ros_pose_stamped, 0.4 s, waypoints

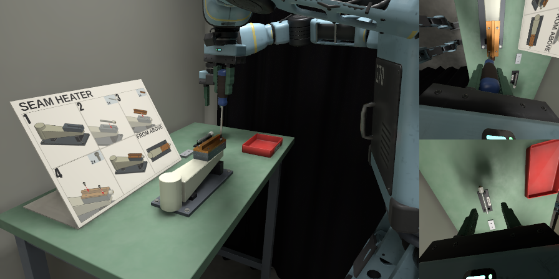R 579 -338 1009, -1 0 -100, -99 10 1, 52. L 462 -87 1108, 1 0 -100, 94 -35 1, 29. Base. Camera 206 681 1239, 34 -88 -33, -93 -36 1
right_pose: {position: {x: 0.5785, y: -0.3377, z: 1.0091}, orientation: {x: 0.669, y: -0.743, z: -0.004, w: 0.003}}
right_gripper: {position: 0.0524}
left_pose: {position: {x: 0.4616, y: -0.0875, z: 1.1085}, orientation: {x: 0.822, y: 0.570, z: 0.004, w: 0.004}}
left_gripper: {position: 0.0292}
base: {forward: 0.0000, left: 0.0000, turn_left: 0.000}

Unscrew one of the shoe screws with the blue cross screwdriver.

right_pose: {position: {x: 0.5785, y: -0.3375, z: 1.0095}, orientation: {x: 0.669, y: -0.743, z: -0.003, w: 0.002}}
left_pose: {position: {x: 0.4606, y: -0.0859, z: 1.1152}, orientation: {x: 0.969, y: 0.249, z: 0.005, w: 0.003}}
left_gripper: {position: 0.0002}
base: {forward: 0.0002, left: 0.0000, turn_left: 0.000}
